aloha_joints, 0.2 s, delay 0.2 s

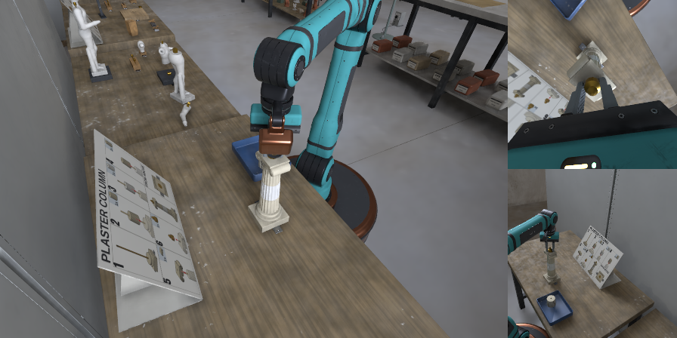R joints -13 -17 109 0 88 -28, 471 93 258, -1 0 -100, -65 76 1, 27. Camera 913 439 717, -54 -50 -68, -69 72 2
[-0.220, -0.294, 1.910, 0.006, 1.532, -0.492, 0.25]

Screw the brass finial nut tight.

[-0.221, -0.294, 1.910, 0.006, 1.534, -0.326, 0.21]
